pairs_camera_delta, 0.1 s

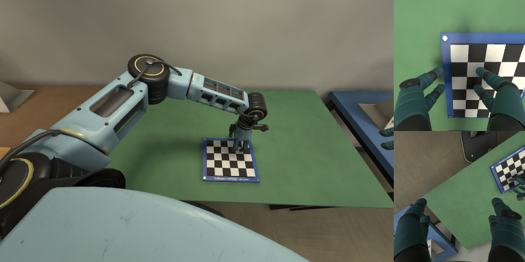R 452 45 249, 0 55 83, -83 -46 30, 112, tips 19 -66 131, 19 66 131, -19 66 131, -19 -66 131. L 173 49 584, 0 55 83, -4 83 -55, 56, tips 19 37 131, 19 -35 131, -19 -36 131, -19 36 131. Base. Head 21 56. Camera 556, 0 -55 -83

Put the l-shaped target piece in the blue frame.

R: position x=+0 y=+0 z=+0 thumb thumb_x=+0 thumb_y=+0 thumb_z=+0 index index_x=+0 index_y=+0 index_z=+0 middle middle_x=+0 middle_y=+0 middle_z=+0 ring ring_x=+0 ring_y=+0 ring_z=+0 | L: position x=-6 y=-20 z=-35 grip=+53 thumb thumb_x=+0 thumb_y=+27 thumb_z=+1 index index_x=+0 index_y=-30 index_z=+0 middle middle_x=+0 middle_y=-30 middle_z=+0 ring ring_x=+0 ring_y=+29 ring_z=+0 | base forward=+0 left=+0 turn_left=+0.0
